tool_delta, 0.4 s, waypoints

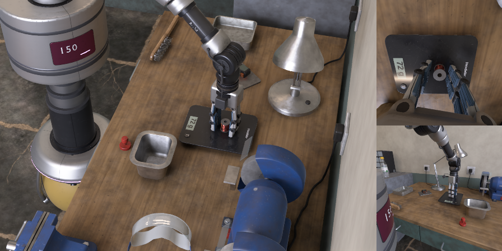R 117 1347 1333, 0 100 0, 89 0 -46, 46. Camera 1389, 0 71 70, 100 0 0

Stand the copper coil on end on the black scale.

R501501469500500500510
